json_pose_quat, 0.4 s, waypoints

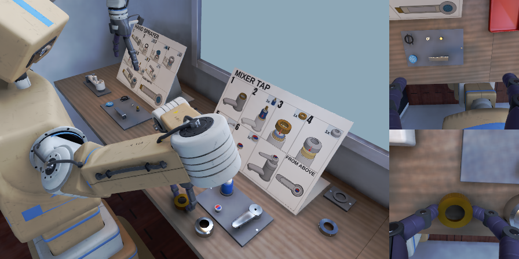R 275 -317 22, 0 0 -100, 0 -100 0, 39, tips 0 -27 145, 0 29 146. L 382 147 271, 0 0 -100, 0 -100 0, 126, tips 0 75 146, 0 -74 147. Base. Camera -17 -727 677, 50 61 -62, 77 -64 0
{"right": {"position": [0.275, -0.317, 0.022], "rotation": [0.002, -1.000, 0.002, 0.001], "gripper": 0.039, "thumb": [0.000, -0.027, 0.145], "index": [0.000, 0.029, 0.146]}, "left": {"position": [0.382, 0.147, 0.271], "rotation": [0.001, -1.000, 0.000, 0.001], "gripper": 0.126, "thumb": [0.000, 0.075, 0.146], "index": [0.000, -0.074, 0.147]}, "base": [0.000, 0.000, 0.000]}

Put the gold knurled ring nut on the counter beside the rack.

{"right": {"position": [0.276, -0.317, 0.017], "rotation": [0.002, -1.000, 0.002, 0.000], "gripper": 0.024, "thumb": [0.000, 0.006, 0.130], "index": [0.000, -0.020, 0.120]}, "left": {"rotation": [0.000, -1.000, 0.000, 0.001]}}
